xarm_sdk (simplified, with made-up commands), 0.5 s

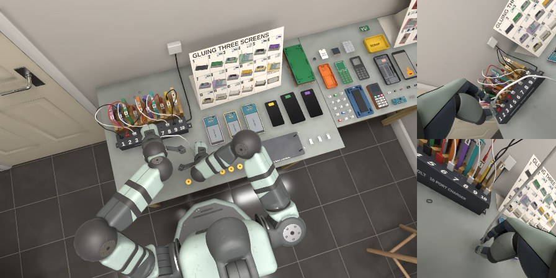R 450 -12 39, 7 16 -98, 94 -35 1, 2, tips 13 29 104, 13 49 105, 6 38 53, -8 35 48. L 481 130 299, 1 12 -99, -100 -2 -1, 4, tips 12 -28 104, 13 -51 105, 6 -38 52, -8 -36 47. Base. Camera 183 36 1253, 25 -10 -96, -28 -96 2
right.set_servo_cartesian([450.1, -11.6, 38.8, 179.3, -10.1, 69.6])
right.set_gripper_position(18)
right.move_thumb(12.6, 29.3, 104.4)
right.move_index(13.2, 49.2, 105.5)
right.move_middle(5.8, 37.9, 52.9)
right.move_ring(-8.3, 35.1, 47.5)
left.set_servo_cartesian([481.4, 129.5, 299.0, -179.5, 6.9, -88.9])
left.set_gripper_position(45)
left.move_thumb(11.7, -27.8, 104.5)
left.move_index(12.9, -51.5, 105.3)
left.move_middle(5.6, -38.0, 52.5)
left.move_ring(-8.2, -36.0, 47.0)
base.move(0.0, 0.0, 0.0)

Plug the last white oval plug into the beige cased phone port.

right.set_servo_cartesian([464.9, -28.2, 96.0, 180.3, -14.3, 75.0])
right.set_gripper_position(0)
right.move_thumb(13.6, 38.9, 101.6)
right.move_index(14.5, 41.2, 103.1)
right.move_middle(5.8, 38.0, 52.6)
right.move_ring(-8.3, 36.1, 46.5)
left.set_servo_cartesian([487.5, 130.9, 295.6, -177.7, 1.0, -83.4])
left.set_gripper_position(0)
left.move_thumb(13.6, -38.1, 101.5)
left.move_index(14.2, -41.2, 102.3)
left.move_middle(5.5, -38.0, 52.4)
